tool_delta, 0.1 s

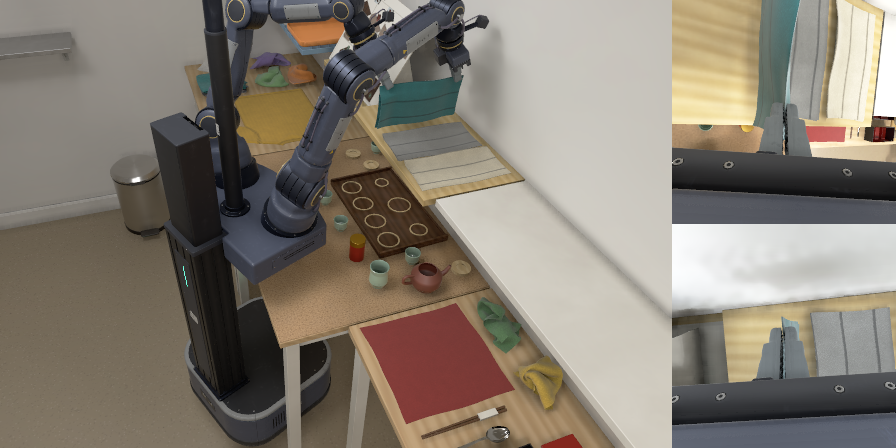R 350 644 1381, 33 89 33, 34 21 -92, 2. L 158 646 1320, 51 84 -18, 32 -38 -87, 2. Base. Camera 1993, 2 65 76, 100 -3 0

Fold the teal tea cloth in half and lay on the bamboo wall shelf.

R506506513500500501498 L504500513500500500498 B500500500
